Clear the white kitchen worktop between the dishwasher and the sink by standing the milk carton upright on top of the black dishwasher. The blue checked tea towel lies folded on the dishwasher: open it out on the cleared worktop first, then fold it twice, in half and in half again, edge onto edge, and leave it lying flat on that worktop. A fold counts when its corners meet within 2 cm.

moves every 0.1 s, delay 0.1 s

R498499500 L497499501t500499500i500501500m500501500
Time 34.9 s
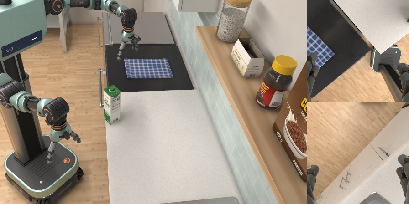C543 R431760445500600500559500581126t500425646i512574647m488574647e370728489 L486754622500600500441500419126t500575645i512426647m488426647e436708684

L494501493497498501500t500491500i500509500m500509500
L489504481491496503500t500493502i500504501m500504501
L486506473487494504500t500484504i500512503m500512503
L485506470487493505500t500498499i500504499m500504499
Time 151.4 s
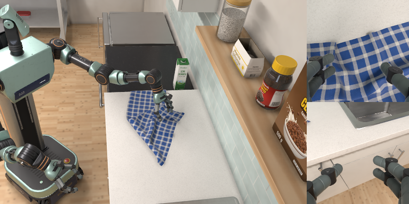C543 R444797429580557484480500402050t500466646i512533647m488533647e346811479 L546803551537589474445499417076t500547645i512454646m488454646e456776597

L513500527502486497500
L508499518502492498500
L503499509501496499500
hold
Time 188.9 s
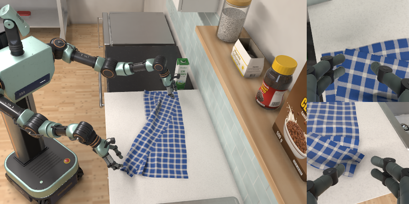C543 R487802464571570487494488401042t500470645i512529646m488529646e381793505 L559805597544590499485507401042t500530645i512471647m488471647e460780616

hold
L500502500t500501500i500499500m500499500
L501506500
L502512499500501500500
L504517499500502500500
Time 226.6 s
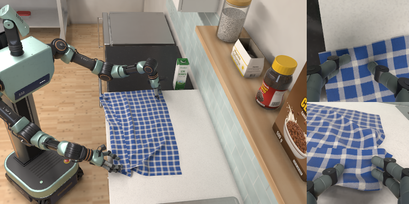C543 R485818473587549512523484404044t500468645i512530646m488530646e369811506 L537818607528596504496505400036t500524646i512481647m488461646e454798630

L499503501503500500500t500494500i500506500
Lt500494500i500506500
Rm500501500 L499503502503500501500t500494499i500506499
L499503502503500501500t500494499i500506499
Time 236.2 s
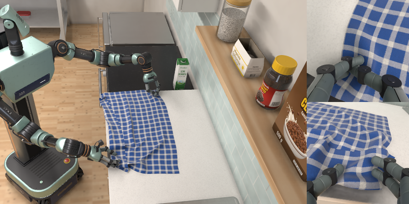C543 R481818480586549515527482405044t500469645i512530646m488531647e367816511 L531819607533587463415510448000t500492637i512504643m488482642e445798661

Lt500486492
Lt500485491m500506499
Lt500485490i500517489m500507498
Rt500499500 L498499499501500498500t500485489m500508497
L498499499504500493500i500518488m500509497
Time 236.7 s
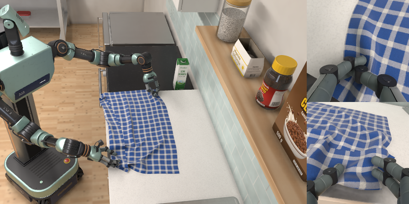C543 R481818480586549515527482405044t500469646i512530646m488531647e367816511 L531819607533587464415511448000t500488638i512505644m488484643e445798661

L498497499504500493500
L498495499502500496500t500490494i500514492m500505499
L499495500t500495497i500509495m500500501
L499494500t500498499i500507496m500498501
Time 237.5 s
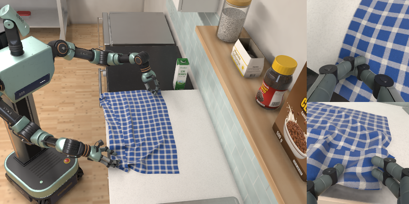C543 R481818480586549515527482405045t500468646i512530646m488530647e367816511 L531815607540586467417519448000t500488638i512505643m488482643e444797663

Lt500492493i500512492m500508498
Lt500497497i500507496m500502500
Lt500502500i500503499m500497501
Rm500500501 Lt500502500i500501499m500498501
Lt500510504i500494502m500501502
Rm500499501 L498499500500500501500t500521507i500484504m500502503
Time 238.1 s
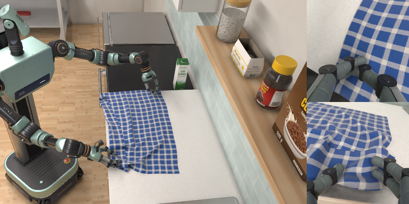C543 R481818480586549515527482405045t500468646i512530646m488531646e367816511 L531815607540586467417519448000t500490637i512505643m488483644e445797662

Lt500522507i500480505m500503503
L499499500500500501500t500524507
L499499500499500501500t500523506i500478506m500499500
L498498499499500501500t500518506i500478508m500500499
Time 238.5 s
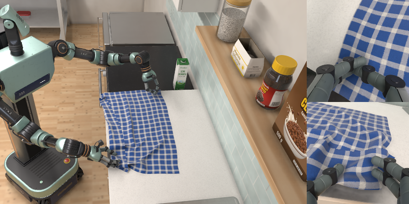C543 R481818480586549515527482405045t500468646i512530646m488530647e367816511 L531815607539586467416518448000t500498637i512506640m488485647e445797662

L498498500500500502500t500523506i500476508m500495500
Lt500512502i500485502
L499499500499500501500t500510501i500489500m500492500
L499499500499500501500t500507501i500491500m500493500
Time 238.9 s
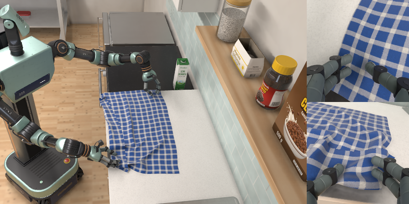C543 R481818480586549515527482405045t500468646i512530646m488530647e367816511 L531815607536587466416515448023t500521644i512482648m488481647e446797661

L498498500500499502500t500506501i500492500m500493500
L498498499t500507500i500492499m500492500
L499499499500500501500t500505500i500495499
L499499500499500501500t500506500i500494499m500493500
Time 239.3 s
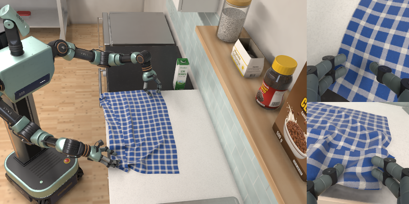C543 R481818480586549515527482405045t500468646i512530646m488530647e367816511 L530815606535587466416513448040t500529645i512472647m488472647e446797660

Rt500500499 L498499500499500502500t500504501i500496500
Lt500506501i500494500m500494500
L499498499500500501500
L499498499500500501500t500506500i500494500m500494500
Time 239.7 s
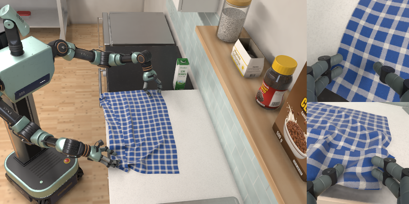C543 R481818480586549515527482405045t500468645i512530646m488530647e367816511 L530815606533588465416511448052t500535645i512466647m488466647e447797659

L498499500499500502500i500495500
Rt500500501 L498499500t500506500i500493500m500493500
Rm500500499 L499498500500500501500i500495500m500495500
L498499499500500501500t500504500i500496500m500496500
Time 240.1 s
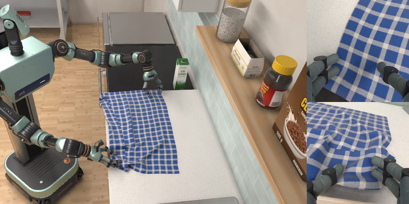C543 R481818480586549515527482405045t500468645i512530646m488530647e367816511 L530815606531588465415508447064t500541645i512460647m488460647e447797658

L498500499499500501500
L498501500499500501500
L499502500500500501500
L499504500
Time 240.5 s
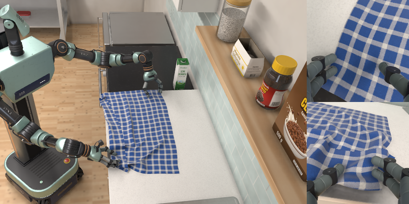C543 R481818480586549515527482405044t500469645i512530646m488531646e367816511 L530815606529589464415506447069t500544645i512457647m488458647e447797658

Rm500500501 L499505500
L498504500
Rt500499500 L498502500
L499501500
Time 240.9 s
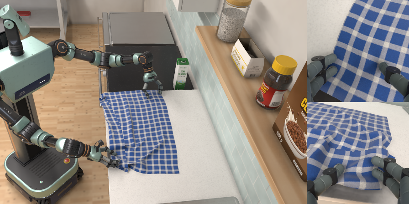C543 R481818480586549515527482405045t500469645i512530646m488531647e367816511 L530818606529589464415506447069t500544645i512457647m488458647e447798658

hold
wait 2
Lm500499500
L499499500500500501500
L499499500499500502500
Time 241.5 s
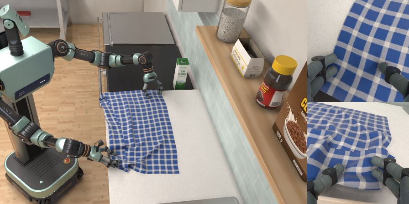C543 R481818480586549515527482405045t500468645i512530646m488531647e367816511 L530818606529589464415506447069t500544645i512457647m488458646e447798658

L499499500498500502500
L499499500498500503500
L499500499
Rm500499500 L497500498m500499501
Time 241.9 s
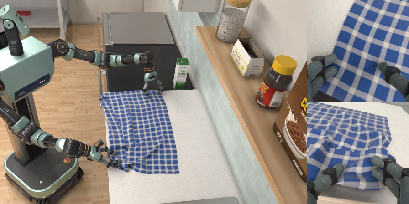C543 R481818480586549515527482405045t500468645i512530646m488531647e367816511 L530818606526589462415502447070t500544645i512457647m488457646e448797657

L494500497
L492500496m500501501
L492501495
L491501495m500505500
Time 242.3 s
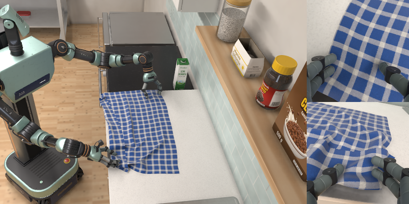C543 R481818480586549515527482405045t500468645i512530646m488531647e367816511 L528818605526589462415502447072t500544645i512457647m488453647e447798658

L492501495
L493501496m500506500
L495500497m500506500
Lm500507500
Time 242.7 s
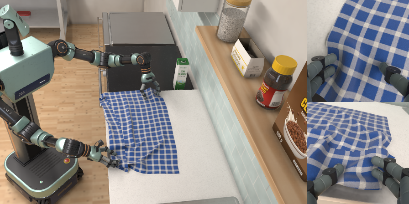C543 R481818480586549515527482405045t500468645i512530646m488530647e367816511 L526818604526589462415503447071t500544645i512457647m488454647e446798659

Rt500499501 Lm500506500
hold
Lm500505500
hold
L498501500500500500500
Rt500499500 L498501499501500498500
L498501499502500497500t500495500i500505500m500506500
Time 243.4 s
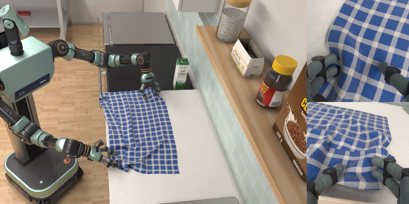C543 R481818480586549515527482405045t500468646i512530646m488530647e367816511 L526818603526589462415503447069t500544645i512457647m488458646e446798659

Rt500500499
L499500500500500499500t500495500i500505500
L499500500500500499500t500495500i500505500m500505500
Lt500495500i500505500m500505500
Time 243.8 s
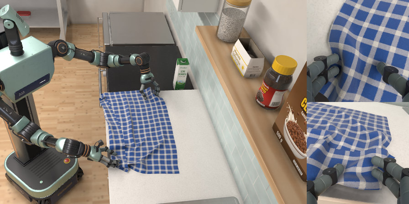C543 R481818480586549515527482405045t500468645i512530646m488530647e367816511 L526818603529589464415506447061t500540645i512461647m488461646e445799660

L499500500t500495500i500505500m500505500
L500500500501500500500t500495500i500505500m500505500
L500500500501500499500t500495500i500505500m500505500
Lt500495500i500505500m500505500
